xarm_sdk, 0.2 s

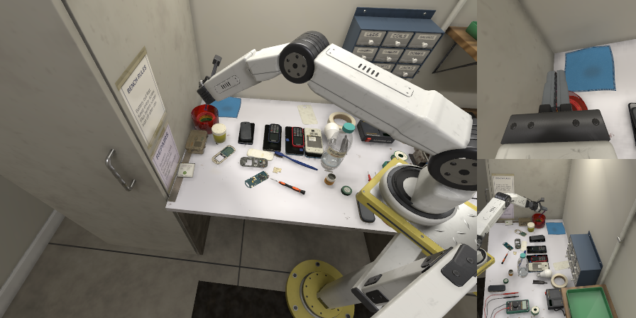R 828 53 179, 76 -48 -44, -61 -76 -24, 1. Camera 169 433 679, 48 -38 -79, -62 -78 0
arm.set_servo_cartesian([827.7, 52.9, 179.1, -151.7, -60.0, -63.9])
arm.set_gripper_position(18)

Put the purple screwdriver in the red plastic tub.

arm.set_servo_cartesian([831.3, 53.2, 178.9, -150.7, -60.8, -64.6])
arm.set_gripper_position(0)
